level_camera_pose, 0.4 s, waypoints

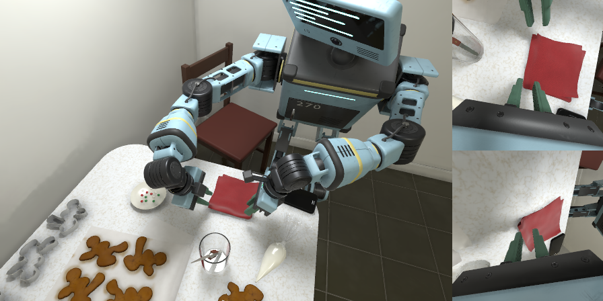R -37 659 456, 46 85 25, 27 -41 87, 22. L 95 661 426, -41 91 9, 29 3 96, 22. Camera 722, 2 70 71, 100 -4 0
R491665364546585525527459587022 L524665357459591509529503596022

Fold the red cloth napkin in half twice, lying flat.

R493665365542590513530473591062 L528663357459591509529503596057
